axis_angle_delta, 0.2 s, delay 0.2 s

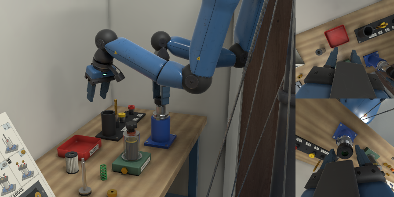R 377 15 183, 0 -1 -100, -79 62 -1, 65. L 535 217 229, 33 -14 -93, -40 -92 0, 43. Camera -238 1269 645, 45 -84 -31, -88 -47 -1

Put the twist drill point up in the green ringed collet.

right position: 0.0 -0.2 1.7
left position: 0.6 -2.0 -0.4; gripper: 3.6
